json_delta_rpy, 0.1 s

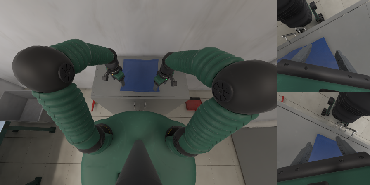R 390 -134 951, -1 0 -100, -63 77 0, 75. L 423 153 932, -1 0 -100, 64 77 0, 75. Base. Head 1 69. Camera 89 2 1592, 36 1 -93, 3 -100 0

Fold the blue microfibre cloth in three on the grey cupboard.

{"right": {"position": {"x": 3.5, "y": 1.0, "z": -6.7}, "rotation": {"roll": 0.0, "pitch": 0.1, "yaw": 4.0}, "grip": 0.63}, "left": {"position": {"x": 1.4, "y": -1.4, "z": -5.4}, "rotation": {"roll": 0.1, "pitch": -0.3, "yaw": -4.3}, "grip": 0.63}}
